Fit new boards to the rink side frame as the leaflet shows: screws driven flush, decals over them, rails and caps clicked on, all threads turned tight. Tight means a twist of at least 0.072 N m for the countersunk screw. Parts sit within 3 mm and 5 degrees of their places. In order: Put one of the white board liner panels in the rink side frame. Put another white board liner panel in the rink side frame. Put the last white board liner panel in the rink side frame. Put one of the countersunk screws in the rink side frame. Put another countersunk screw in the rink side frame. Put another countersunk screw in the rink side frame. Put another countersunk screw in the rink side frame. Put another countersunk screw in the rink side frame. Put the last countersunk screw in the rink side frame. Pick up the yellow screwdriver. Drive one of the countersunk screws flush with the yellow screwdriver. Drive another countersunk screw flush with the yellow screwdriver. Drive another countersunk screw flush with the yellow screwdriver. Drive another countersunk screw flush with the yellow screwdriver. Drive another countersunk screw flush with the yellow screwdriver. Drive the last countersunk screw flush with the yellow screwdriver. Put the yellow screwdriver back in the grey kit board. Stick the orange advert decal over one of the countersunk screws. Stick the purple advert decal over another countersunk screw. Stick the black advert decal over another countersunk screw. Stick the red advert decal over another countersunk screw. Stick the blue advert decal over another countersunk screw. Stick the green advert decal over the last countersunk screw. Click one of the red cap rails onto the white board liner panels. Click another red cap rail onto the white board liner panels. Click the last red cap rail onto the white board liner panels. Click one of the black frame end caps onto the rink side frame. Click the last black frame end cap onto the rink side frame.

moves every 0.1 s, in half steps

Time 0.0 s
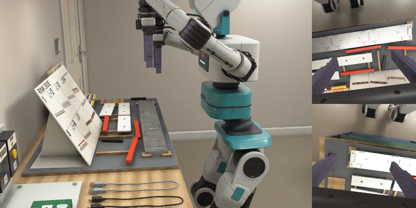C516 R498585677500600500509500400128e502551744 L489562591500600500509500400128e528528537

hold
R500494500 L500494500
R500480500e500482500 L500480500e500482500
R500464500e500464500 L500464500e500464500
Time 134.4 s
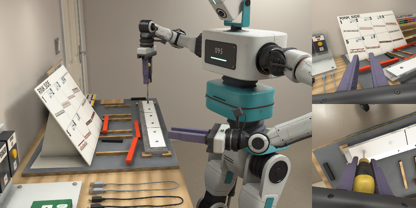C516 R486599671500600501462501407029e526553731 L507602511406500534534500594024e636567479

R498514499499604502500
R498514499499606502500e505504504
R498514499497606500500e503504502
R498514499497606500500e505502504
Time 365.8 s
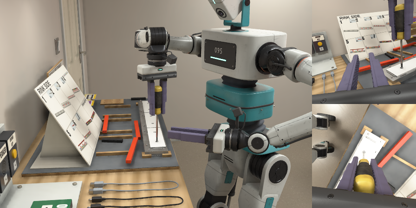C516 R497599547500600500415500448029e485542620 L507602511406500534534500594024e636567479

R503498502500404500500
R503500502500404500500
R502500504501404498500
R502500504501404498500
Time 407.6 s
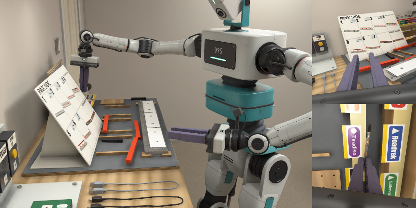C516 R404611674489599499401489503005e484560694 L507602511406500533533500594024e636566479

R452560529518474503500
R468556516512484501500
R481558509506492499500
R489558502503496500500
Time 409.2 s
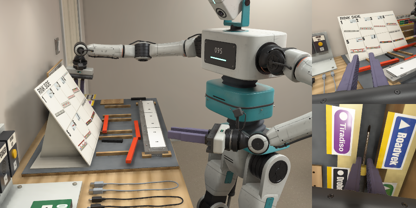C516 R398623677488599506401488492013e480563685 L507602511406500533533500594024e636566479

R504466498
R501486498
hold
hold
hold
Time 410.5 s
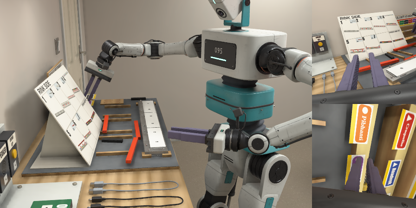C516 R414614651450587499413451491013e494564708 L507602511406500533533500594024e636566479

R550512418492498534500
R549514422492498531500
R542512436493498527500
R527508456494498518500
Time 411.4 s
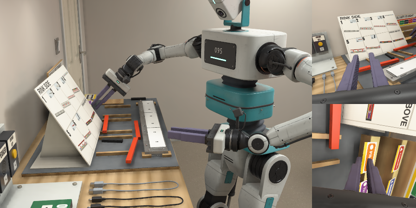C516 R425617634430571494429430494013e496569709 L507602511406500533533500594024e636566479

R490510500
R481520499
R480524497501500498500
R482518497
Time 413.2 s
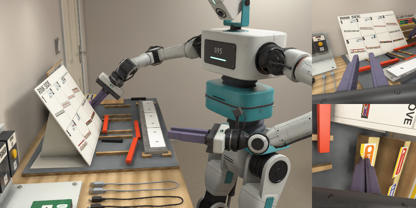C516 R418622633431572494428431494001e494572706 L507602511406500533533500594024e636566479

R500490500
hold
hold
R500482500
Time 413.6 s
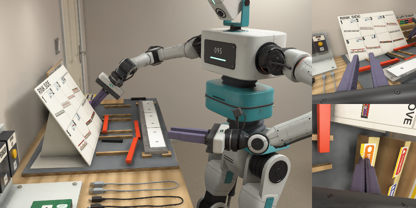C516 R418622633432573494428431494001e494572706 L507602511406500533533500594024e636566479

R500472500
R500464500
R498458499
R498452499
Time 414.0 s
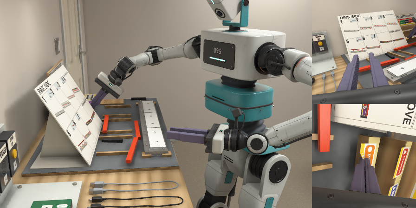C516 R418621633434575494425434493000e494571706 L506602511406500533533500594024e636566479

R497448498
R512482501
R503506502
R500504503
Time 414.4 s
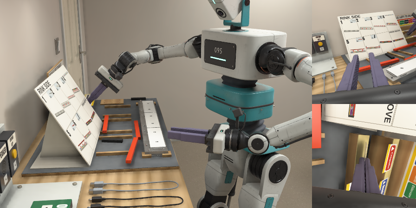C516 R417614633431572494429430494000e494570706 L507602511406500533533500594024e636566479

R503496500e497492500
R503494500
R500494500
R500492500
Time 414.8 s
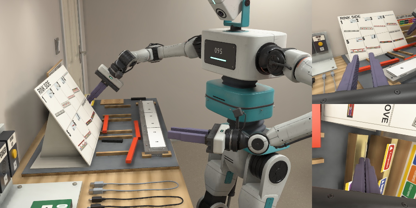C516 R418612633431572494429430494000e493568706 L507602511406500533533500594024e636567479

R500492500
R500496500
hold
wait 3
R500504500
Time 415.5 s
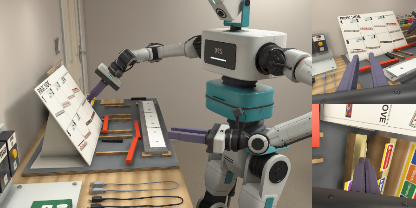C516 R418611633431572494428430494000e493568706 L507602511406500533533500594024e636567479

hold
hold
hold
R526482494501500498500
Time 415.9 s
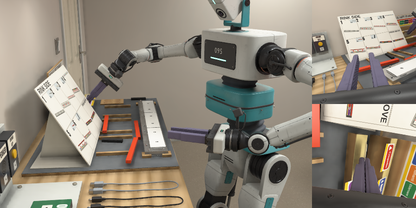C516 R418612633431572494428430494000e493568706 L507602511406500533533500594024e636566479

R553464485
R572452473501500496500
R579452463500500493500
R577462445500500490500
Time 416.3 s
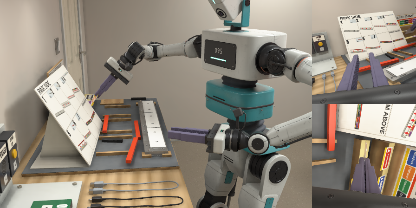C516 R432603628433574494426433493000e491567704 L507602511406500533533500594024e636567479

R572474429501500488500
R567488415502500487500
R557500408502500487500e450488399
R536512407502500487500e457466409
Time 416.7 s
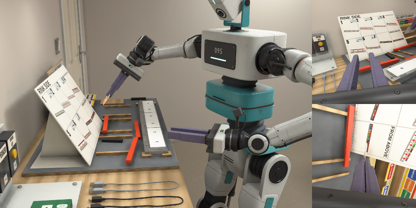C516 R446600610440580495421440493000e481567686 L507602511406500533533500594024e636567479

R515524409501500486500e468466415
R495540419501500486500e479484430
R488548432501500488500e488500439
R529538444500500490500e493512445
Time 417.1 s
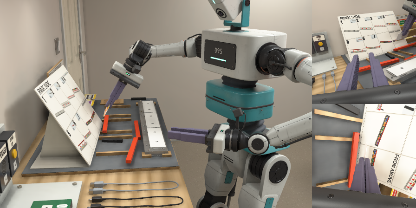C516 R447607593448585497415448492000e476563669 L507602511406500533533500594024e636567479

R575520451498498489500e494500454
R599510456498498489500e494474451
R600506459500500490500e493452448
R600508459501500488500e496444440
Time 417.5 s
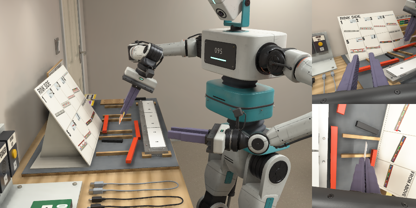C516 R465610583454589496411454492000e475558657 L507602511406500533533500594024e636567479

R600510459501500488500e503452435
R600510459501500488500e507458433
R596508461499500487500e510478435
R576506471501500488500e509492450
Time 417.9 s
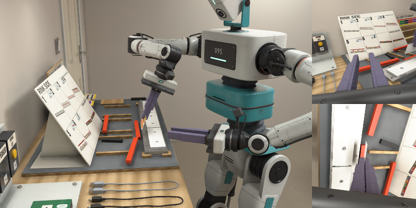C516 R487612574462592497408462492000e476550643 L507602511406500533533500594024e636567479

R553504479e510490460
R525502489e505490479
R508500496500498497500e501494498
hold
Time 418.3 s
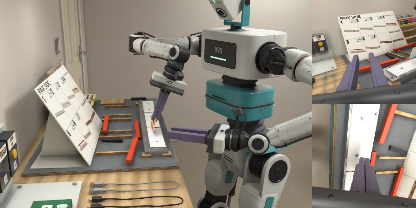C516 R494613572465593497407465491000e477548637 L507602511406500533533500594024e636567479

hold
hold
hold
R500514500500502500500
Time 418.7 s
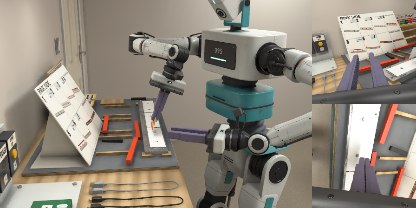C516 R494613572465594497407465491000e477548638 L507602511406500533533500594024e636566479

R502528501
R509530501500500490500
R516526502501500481500
R514524501502500474500
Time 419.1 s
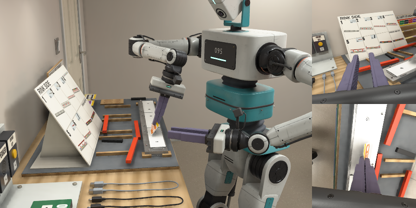C516 R495618572470595497405470492000e477552638 L507602511406500533533500594024e636566479

R510524500501500471500
R503520500502500474500
R499518502502500477500
R500514500501500486500
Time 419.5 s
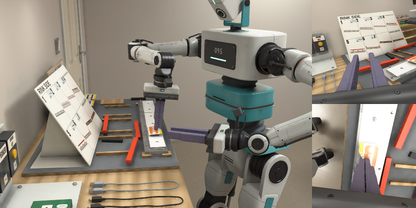C516 R497623572491600499401491491000e476557643 L507602511406500533533500594024e636567479

R500512500
hold
hold
hold
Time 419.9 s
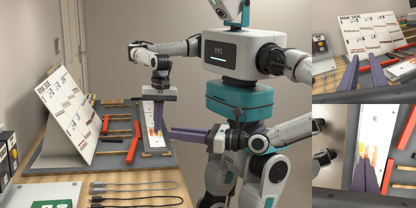C516 R497625572493600499401493492000e476558643 L507602511406500533533500594024e636567479

R499498502500500493500
R499498502502500487500
R499500502501500488500
R500504500
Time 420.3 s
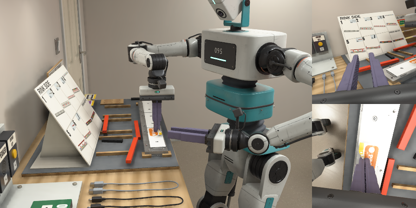C516 R497624572500600500400500491000e476559645 L507602511406500533533500594024e636567479

R500508500
R500514500
R500520500
R500524500
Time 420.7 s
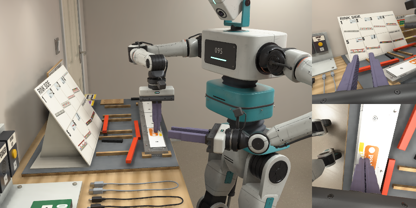C516 R497625572500600500400500492000e476559645 L507602511406500533533500594024e636566479

hold
hold
R500510500
R500498500
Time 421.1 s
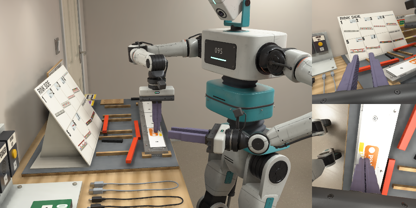C516 R497625572500600500400500491000e476559645 L507602511406500533533500594024e636567479

R500496500
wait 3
R500496500500500500538
hold
hold
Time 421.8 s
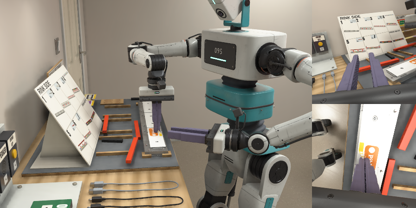C516 R497625572500600500400500491000e476559645 L507602511406500533533500594024e636566479

hold
hold
hold
hold
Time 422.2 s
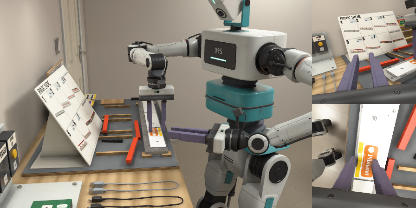C516 R497624572500600500400500492038e476559645 L507602511406500533533500594024e636566479

hold
R500500500
R498494499
R494490498500500500473
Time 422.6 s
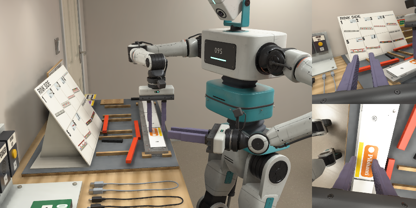C516 R496624572500600500400500491038e476559645 L507602511406500533533500594024e636567479

R491494499
R488502499
R491518499
R497526498
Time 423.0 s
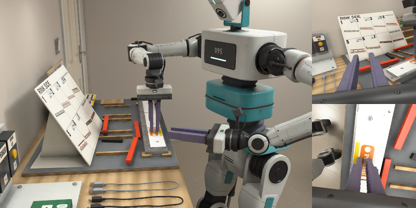C516 R494625572500600500400500492011e476559645 L507602511406500533533500594024e636567479

R502508487
R503494472
R503492462
R503496465
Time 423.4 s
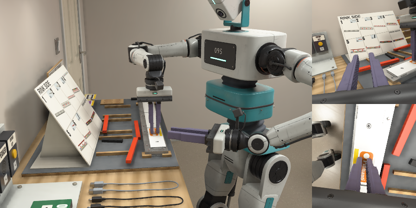C516 R495624567500600500400500491011e477559640 L507602511406500533533500594024e636567479

R503510480
R501520496
R498504516
R497494535
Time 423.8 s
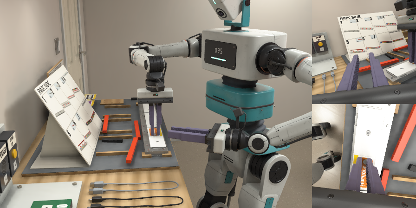C516 R495625565500600500400500491011e477559638 L507602511406500533533500594024e636566479

R493492567
R491494583
R495508558
R499520522
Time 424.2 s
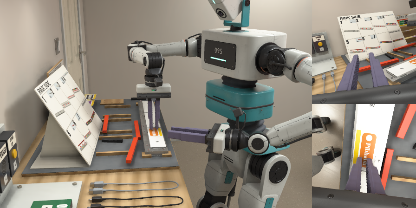C516 R494625579500600499400500492011e475559652 L507602511406500533533500594024e636567479

R502516501
R500514500
hold
hold
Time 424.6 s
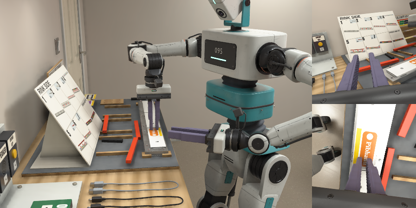C516 R494625579500600500400500491011e475559652 L507602511406500533533500594024e636567479

R496490505502500501503
R488468513500500503500
R464468538497500510500
R444486566497500518500
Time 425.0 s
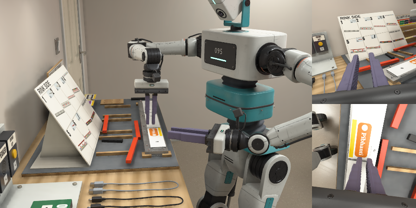C516 R489620585494600499401494491014e475557657 L507602511406500533533500594024e636567479

R434496580499500522500
R430498582499500522500
R431498581499500522500
R431498581499500522500
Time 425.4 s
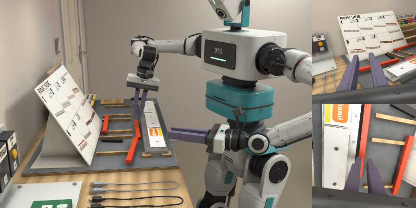C516 R475620601480598498402480492014e477555677 L507602511406500533533500594024e636566479

R430498582499500522500e531494587
R430498582499500522500e537492589
R430498582499500522500
R430498582499500522500
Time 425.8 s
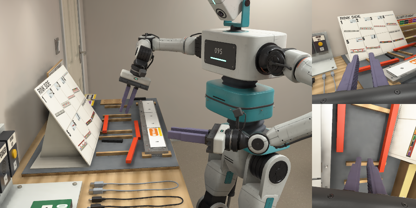C516 R458619621463593496408463492014e485555697 L507602511406500533533500594024e636567479

R431496584499500522500
R431496584499500522500
R433498582499500522500
R431496581499502522500
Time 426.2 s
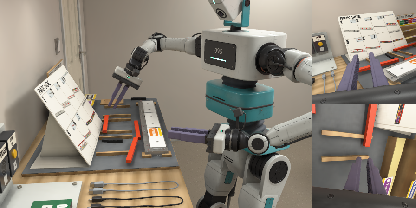C516 R443619639449586495415448492014e497555713 L507602511406500533533500594024e636566479

R430496582499502522500
R430496582498500523500
R434496580499500522500
R440494575499500519500
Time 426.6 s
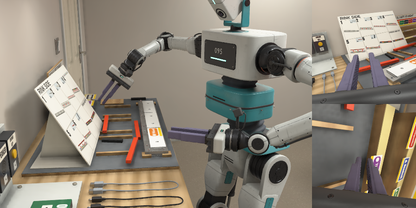C516 R428618657436576494424435493014e510555723 L507602511406500533533500594024e636567479

R454496556498500516500
R470498538499500512500
R484500518
hold
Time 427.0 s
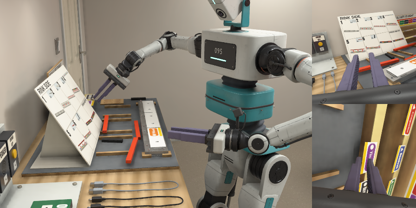C516 R422617664431572494428430493014e515555726 L507602511406500533533500594024e636567479

hold
hold
R491510499
R482520497
R480522497
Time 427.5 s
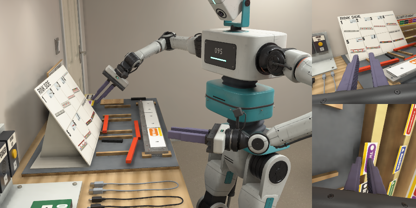C516 R421619663431572494428430494014e513555725 L507602511406500533533500594024e636567479

R482516497
R488502499
R491488499
R487484498
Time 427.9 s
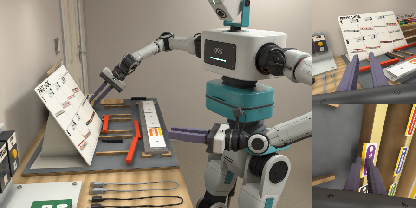C516 R418621663431572494428431494015e511556724 L507602511406500533533500594024e636567479

R482490497499500502500
R486504499
R493516500500500500486
R502510501
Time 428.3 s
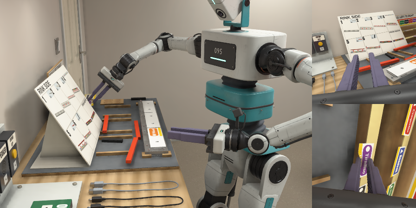C516 R415621663431572494428430494014e510556723 L507602511406500533533500594024e636567479

R503502500
hold
hold
hold
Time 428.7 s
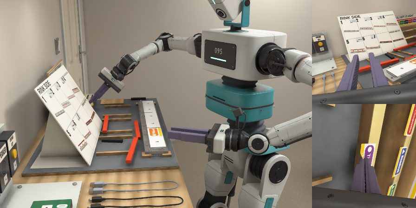C516 R416621663431572494428431494000e510556723 L507602511406500533533500594024e636567479

R497488500
R497480500
R496472499
R496464499
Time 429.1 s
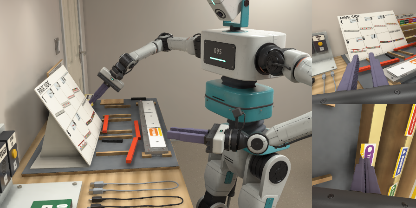C516 R416621663433574494426433493000e510556723 L506602511406500533533500594024e636567479

R494460498
R494456498
R494452498
R494448498
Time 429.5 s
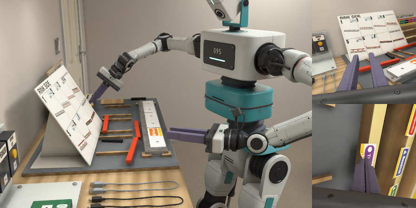C516 R416621663435576494425435493000e510556723 L506602511406500533533500594024e636566479

R493444500
R496442499
R510484503
R499500502500502503500
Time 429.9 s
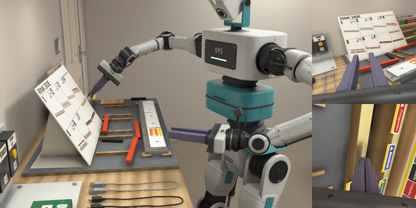C516 R415612663431572494428431494000e511555723 L507602511406500533533500594024e636566479

R498498499
R501492498
hold
hold
